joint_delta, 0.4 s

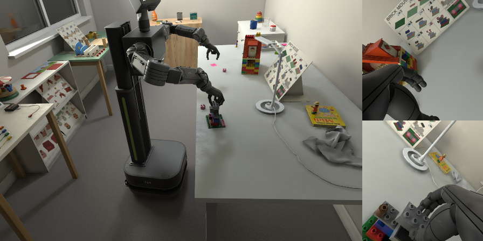R joints 101 60 -123 126 42 -51 75, 471 -191 859, 0 0 -100, 97 23 0, 26, tips 13 21 104, 20 59 105, 5 60 105, -8 36 47, -18 35 42. L joints 111 103 -118 131 55 -60 48, 402 402 907, 0 0 -100, -98 -18 0, 52, tips 13 -7 104, 20 -71 105, 6 -72 105, -8 -34 55, -18 -33 50. Torso joints 670. Base. Camera 554 -1363 1527, -20 81 -55, 98 20 -6

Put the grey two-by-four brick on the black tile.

R489497500496488503507485t502520494i499490498m500491497r500500500l501499501 L500500500500500500500501t500500500i500499500r500500500l500500500 B500500500
